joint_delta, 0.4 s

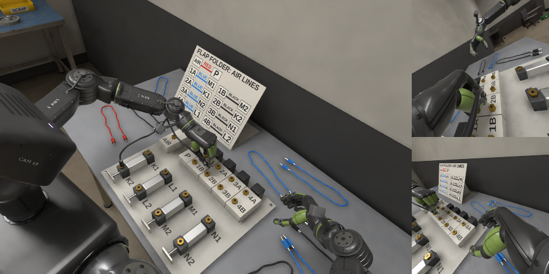R joints 58 82 -63 95 130 -48 -2, 468 -333 158, -11 67 -73, 99 17 1, 60, tips 15 10 125, 21 84 125, 4 85 125, -12 85 122, -28 87 110. L joints 91 26 -109 79 -21 37 107, 502 -41 108, -9 -40 -91, -10 91 -39, 0, tips 16 -38 124, 17 -56 125, 7 -45 63, -10 -43 56, -22 -42 51. Torso joints 410. Base. Camera 15 -362 826, 58 40 -71, 61 -79 6

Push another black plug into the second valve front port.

R500500500500500500500501t500500500i500500500m500500500r500500500 L544481438499536472651500t501488495i502512495m500500500r500500501l501500501
